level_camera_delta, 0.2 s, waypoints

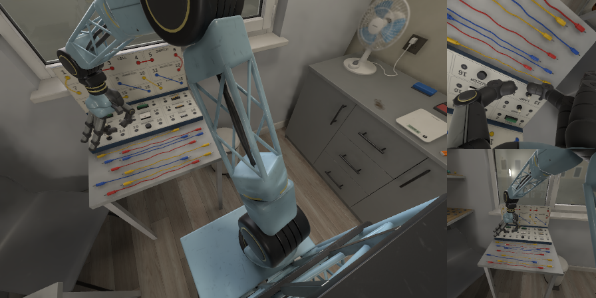R -421 551 519, -3 100 -4, -64 -5 -77, 19, tips 0 -22 158, 30 122 160, 0 20 160, -30 122 160. Base. Camera 692, 0 80 60, 100 0 0

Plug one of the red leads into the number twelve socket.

R493515479500466500499t500499499i500503497m500500500r500503497 B500500499
